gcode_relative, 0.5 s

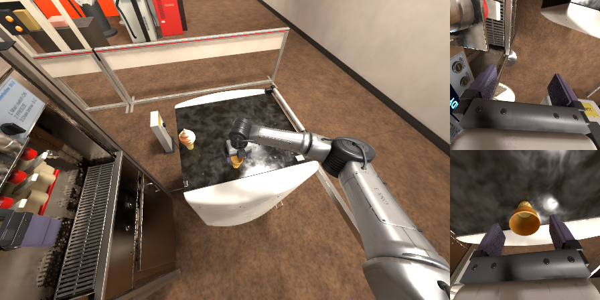R 552 -158 1044, 0 0 -100, 0 -100 0, 82. L 316 305 1362, 0 0 -100, 0 -100 0, 94. Head -14 57. Camera 228 -17 1635, 52 -13 -84, -25 -97 0

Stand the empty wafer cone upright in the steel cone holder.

T1 G91 G1 X1.6 Y0.8 Z-19.4 A0.0 B0.0 C0.0 S75.0
